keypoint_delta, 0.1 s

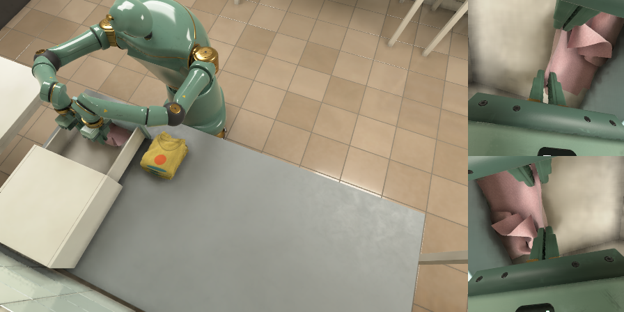R -630 962 520, 8 97 -23, -35 -19 -92, 2. L -552 963 483, -17 98 -13, 37 19 91, 9. Base. Camera 1060, -2 92 39, 100 2 0

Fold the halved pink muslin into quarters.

R496514490496499492499501501 L496515490496499491500499500
